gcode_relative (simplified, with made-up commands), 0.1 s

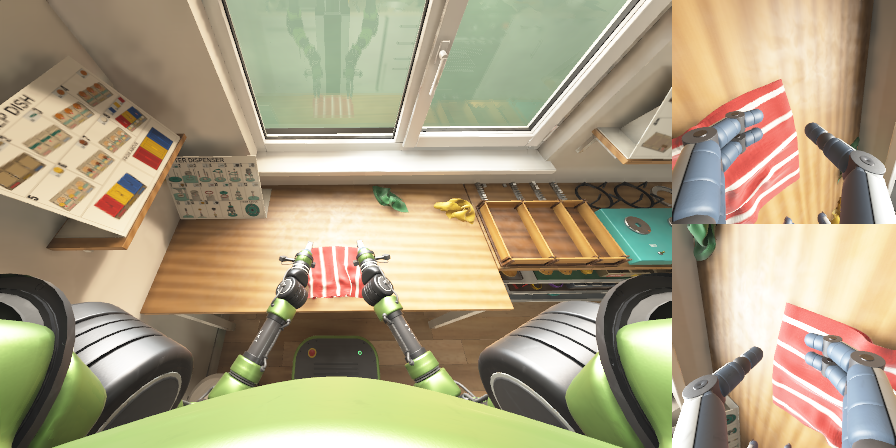R 472 -101 885, 58 4 -82, -79 -24 -57, 46, tips 0 -32 146, 12 31 147, -12 30 147. L 465 110 885, 58 -2 -81, 78 -26 57, 46, tips 0 32 146, 12 -31 146, -12 -31 147. Base. Head 0 58. Camera 100 0 1708, 53 0 -85, 0 -100 0

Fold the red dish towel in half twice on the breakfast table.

T1 G91 G1 X3.6 Y0.0 Z-1.8 A0.3 B2.4 C-2.4 S46.1
T2 G91 G1 X4.1 Y0.3 Z-2.3 A-0.4 B2.3 C2.1 S45.6
